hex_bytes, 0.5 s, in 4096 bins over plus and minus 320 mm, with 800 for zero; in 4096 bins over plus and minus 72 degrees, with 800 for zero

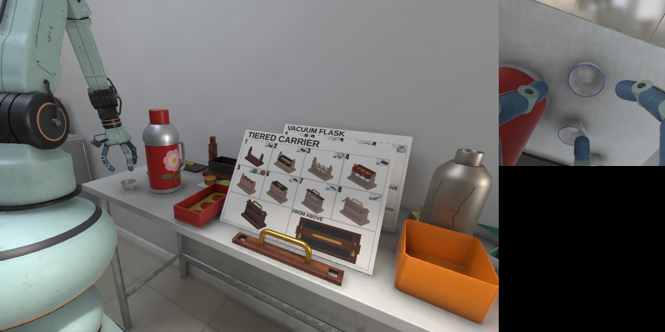R -465 289 822, 13 99 5, -74 6 67, 76, tips 0 -46 146, 40 23 147, -40 23 147. Base. Camera 1238, 1 32 95, 100 -3 0

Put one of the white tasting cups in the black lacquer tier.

8047FF82B7FE8007FA76A800800800800800800800800800800800800
